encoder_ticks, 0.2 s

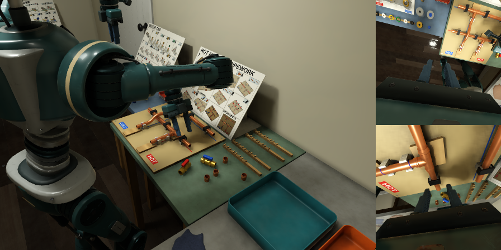R joints 83 31 -113 98 81 -93 3, 392 -215 73, -19 -43 -88, 92 -39 0, 40. L joints 130 34 -117 99 -58 84 32, 444 151 363, 0 0 -100, -40 -92 0, 30. Torso joints 470. Base. Camera -301 -658 683, 70 43 -58, 53 -85 1
2995,2403,766,3168,2974,986,2087,40,3533,2435,719,3174,1388,3004,2410,30,470,0,0,2048

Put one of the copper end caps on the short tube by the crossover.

3018,2416,734,3149,2987,952,2056,34,3534,2434,720,3172,1390,3006,2409,30,468,0,0,2048
